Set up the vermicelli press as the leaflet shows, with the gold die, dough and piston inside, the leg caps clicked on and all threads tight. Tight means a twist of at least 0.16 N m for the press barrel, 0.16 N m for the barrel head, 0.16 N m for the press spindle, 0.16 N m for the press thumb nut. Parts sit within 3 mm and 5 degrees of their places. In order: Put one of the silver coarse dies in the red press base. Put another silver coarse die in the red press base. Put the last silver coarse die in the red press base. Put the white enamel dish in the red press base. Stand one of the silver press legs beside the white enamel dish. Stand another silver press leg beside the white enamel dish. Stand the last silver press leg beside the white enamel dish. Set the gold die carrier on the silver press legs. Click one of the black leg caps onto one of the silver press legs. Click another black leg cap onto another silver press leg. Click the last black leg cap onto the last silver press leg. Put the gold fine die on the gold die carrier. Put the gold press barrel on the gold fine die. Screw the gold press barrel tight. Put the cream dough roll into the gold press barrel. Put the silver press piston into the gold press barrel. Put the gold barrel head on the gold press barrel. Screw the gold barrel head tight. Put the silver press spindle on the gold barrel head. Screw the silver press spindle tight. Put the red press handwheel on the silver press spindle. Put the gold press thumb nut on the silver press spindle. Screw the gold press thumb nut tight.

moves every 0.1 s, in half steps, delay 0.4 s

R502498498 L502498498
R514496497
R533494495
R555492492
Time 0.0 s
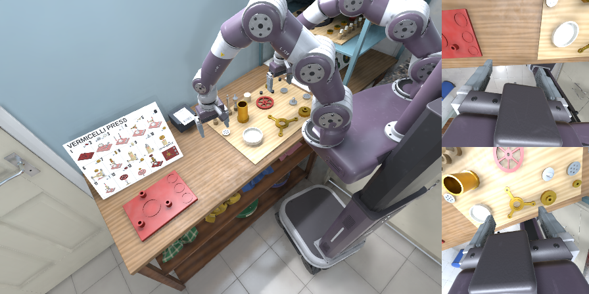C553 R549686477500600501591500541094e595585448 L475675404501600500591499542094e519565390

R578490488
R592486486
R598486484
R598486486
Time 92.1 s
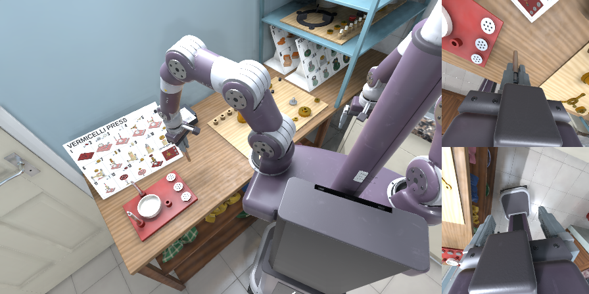C553 R608681398500600500591500458094e608566361 L437698397500600501547499588013e470582379

L454498401498482502500
L456504403498482502500
L461510411500482502500
L471514435500488502500
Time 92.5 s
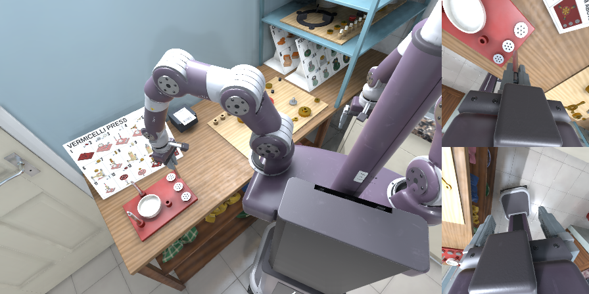C553 R608681398500600500591500458094e608566361 L427699376500600501533499595013e464583366

L484516460
L494512483498498500500
hold
hold
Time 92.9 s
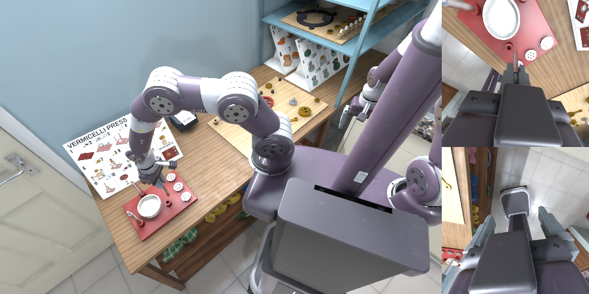C553 R608681397500600501591500458094e608566361 L418701358500600501521499598013e459587355

L502496498
L502498498
L500502498
L500506500
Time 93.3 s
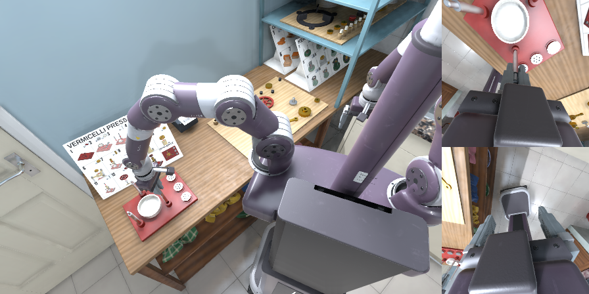C553 R608681398500600500591500458094e608566361 L417702356500600500521500598013e458588354

L502506500
L502506498500500498500
L502508498
L502508500
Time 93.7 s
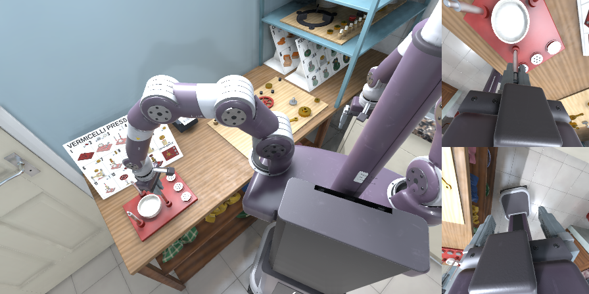C553 R608681398500600501591500458094e608566361 L417703356500600500521500598013e458589354

L502508500
L502506500
L502506498
L502508498
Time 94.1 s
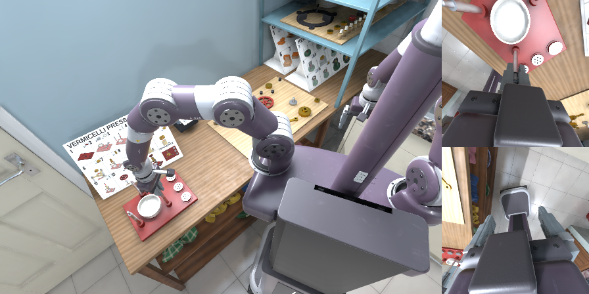C553 R608681398500600501591500458094e608566361 L417706356501600500521500598013e457591354

L502508500
L502508500
L502506500
L502506500
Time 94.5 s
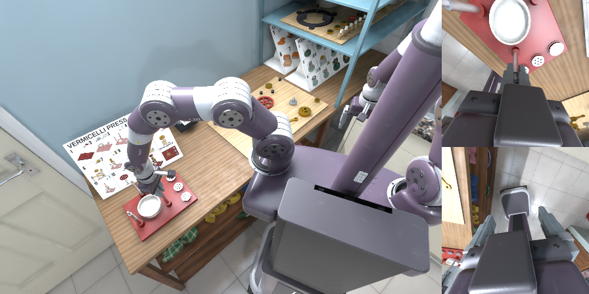C553 R608681398500600500591500458094e608566361 L417708356501600500521500598013e456593354

L502508498
L502508498
L502506500
L502506500
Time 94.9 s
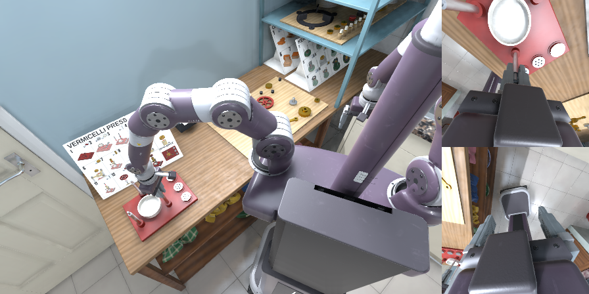C553 R608681398500600501591500458094e608566361 L417710356501600500521500598013e455594354

hold
hold
hold
L500498500
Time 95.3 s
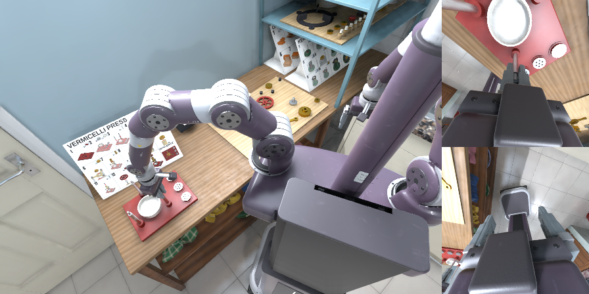C553 R609681397500600501591500458094e608566361 L417711356501600500521500598013e455595354

hold
hold
hold
hold
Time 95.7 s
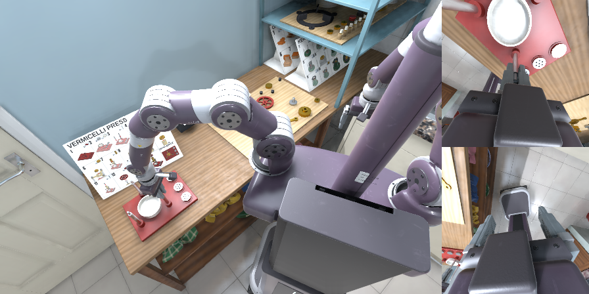C553 R608681398500600500591500458094e608566361 L417711356501600500521500598013e455596354

L502496500
hold
hold
hold
L502500498500500500515
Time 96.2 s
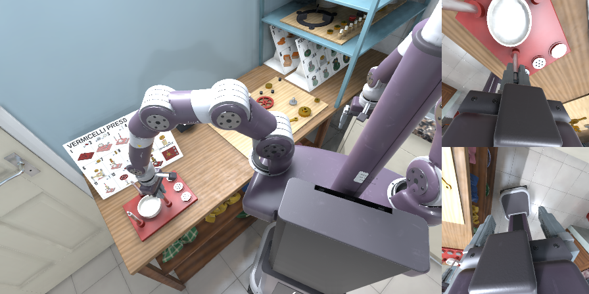C553 R608681398500600500591500458094e608566361 L417711356501600500521500598013e455595354

L502506498500500500512
L502506500
L502502500
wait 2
L502488498
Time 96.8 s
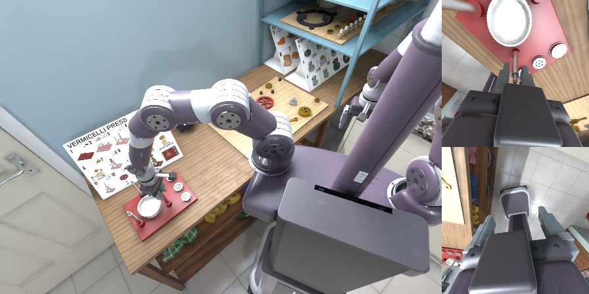C553 R608681398500600501591500458094e608566361 L417712356501600500521500598025e454596354

L502472498
L502456500
L502448500
L506448503500502500500
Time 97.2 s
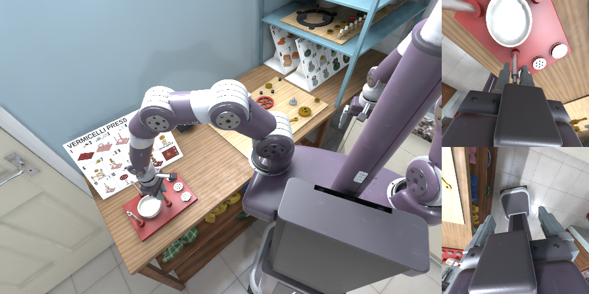C553 R608681398500600500591500458094e608566361 L417712356501600500521500598025e455596354

L515450510500504500500
L534464524500510500505
L560482544500520498500
L578498560500526498507
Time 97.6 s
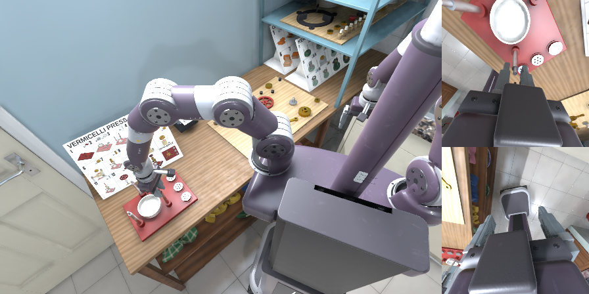C553 R608681398500600501591500458094e608566361 L418701356501600500521500598025e458588354

L586510565500530500500
L587518567502530500505
L589520568502530498500
L590520566500530498504
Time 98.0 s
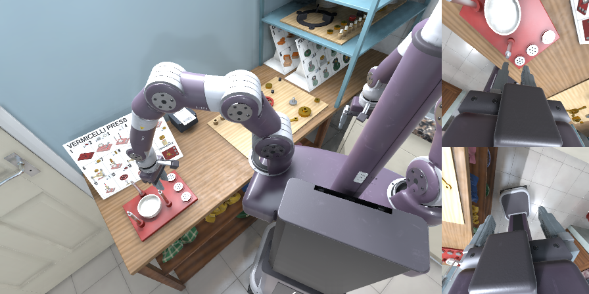C553 R608681397501600501591500458094e608566361 L429697365501600500534500594034e465580360

L590520566500530498500
L589518568502530498504
L589518568502530500500
L589520568502530500504
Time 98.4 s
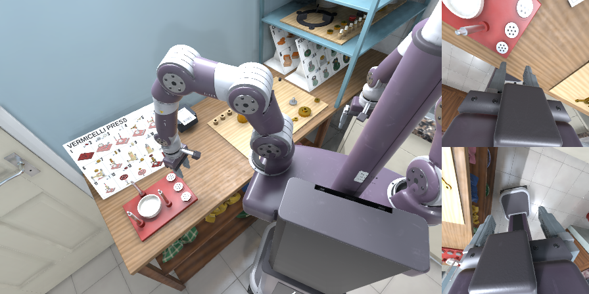C553 R608681398501600501591500458094e608566361 L448701379501600499554500584043e472579371

L589520568502530498500
L590518566502530498505
L592520566502532498500
L589518568502530498504
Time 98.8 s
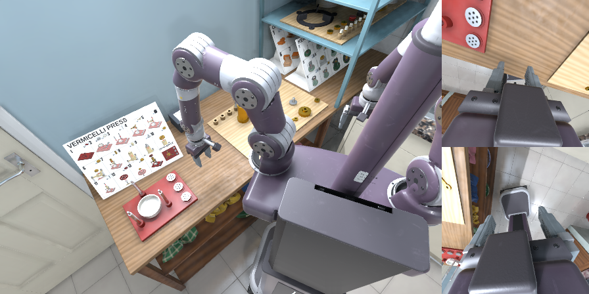C553 R608681398501600500591500458094e608566361 L465705392500600499570501572051e481580384

L589518568500530498500
L589518570500530500504
L587516571502530500500
L587516569502530500504
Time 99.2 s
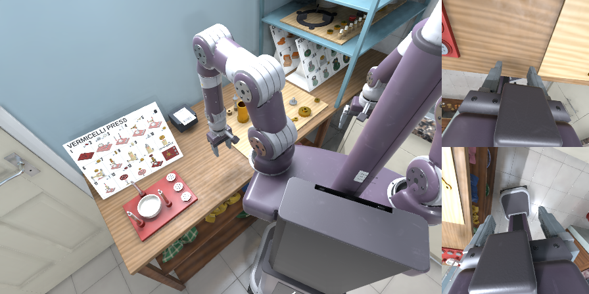C553 R608681398501600500591500458094e608566361 L484710406500600499584500554060e492584399

L590518566502530498500
L590518566502530498505
L589518568502530498500
L591518568502530498504
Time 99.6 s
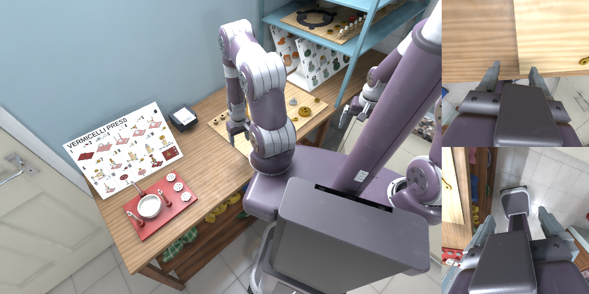C553 R608681398500600500591500458094e608566361 L505714423500600498595501531068e509589410

L592518566502530498500
L590518566502532498504
L590518566502532498500
L588522565502530498503
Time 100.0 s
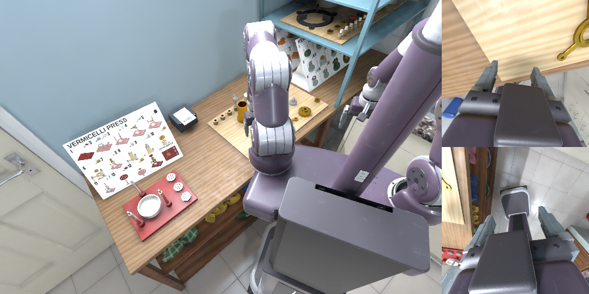C553 R608681398500600500591500458094e607566360 L525719437499600499600501509077e524595416

L584528561500528498500
L569530549500522498500
L545530533502514498500
L522522516
